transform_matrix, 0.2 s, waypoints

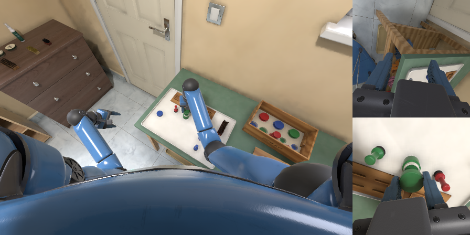R 520 -51 91, 0 0 -100, -5 100 0, 41. L 436 374 97, 39 -29 -87, 81 -34 48, 66. Base. Camera 94 2 817, 46 1 -89, 3 -100 0
right matrix: -0.999 -0.052 0.003 0.520 -0.052 0.999 0.002 -0.051 -0.003 0.002 -1.000 0.091; gripper: 0.041
left matrix: 0.435 0.811 0.391 0.436 0.894 -0.339 -0.292 0.374 -0.104 0.477 -0.873 0.097; gripper: 0.066
base: 0.000 0.000 0.000

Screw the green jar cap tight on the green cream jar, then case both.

right matrix: -0.999 -0.051 0.002 0.519 -0.051 0.999 0.003 -0.051 -0.002 0.003 -1.000 0.078; gripper: 0.032
left matrix: 0.435 0.811 0.391 0.436 0.894 -0.339 -0.292 0.373 -0.104 0.477 -0.873 0.097
